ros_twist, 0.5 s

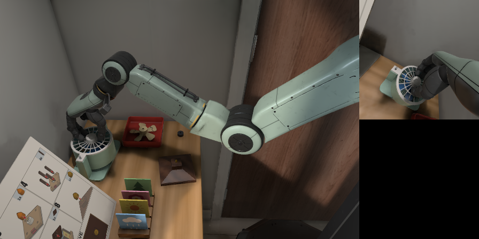R 763 -164 863, 0 0 -100, 99 -13 0, 38, tips 19 27 149, 31 84 150, 8 84 150, -13 49 79. Base. Camera 468 411 1426, 3 -76 -65, -100 -4 0

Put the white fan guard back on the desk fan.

twist: {linear: {x: 0.000, y: 0.001, z: 0.038}, angular: {x: 0.00, y: 0.00, z: 0.00}}
gripper: {position: 0.038}
thumb: {thumb_x: 0.000, thumb_y: 0.000, thumb_z: 0.000}
index: {index_x: 0.000, index_y: 0.000, index_z: 0.000}
middle: {middle_x: 0.000, middle_y: 0.000, middle_z: 0.000}
ring: {ring_x: 0.000, ring_y: 0.000, ring_z: 0.000}
cmd_vel: {linear: {x: 0.000, y: 0.000}, angular: {z: 0.000}}
